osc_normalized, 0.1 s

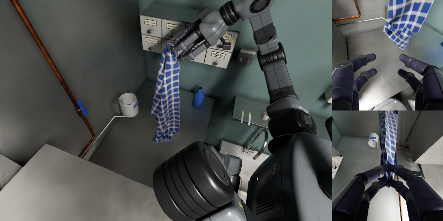R 514 -292 749, 70 10 -71, -14 99 0, 0, tips 22 -5 177, 22 8 178, -22 9 176, -22 -10 177. L 397 -125 250, 71 -34 -62, -43 -90 0, 59, tips 22 39 176, 22 -39 176, -22 -39 176, -22 39 176. Camera 364 235 1078, 22 -60 -77, -93 -36 1

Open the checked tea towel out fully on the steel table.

[0.000, 0.000, 0.000, 0.000, 0.000, 0.000, 1.00, 0.000, 0.000, 0.000, 0.000, 0.000, 0.000, 0.000, 0.000, 0.000, 0.000, 0.000, 0.000, 0.044, -0.082, -0.038, 0.000, -0.001, -0.020, 0.36, 0.000, -0.007, 0.002, 0.000, 0.007, -0.001, 0.000, 0.009, 0.002, 0.000, -0.007, -0.001]
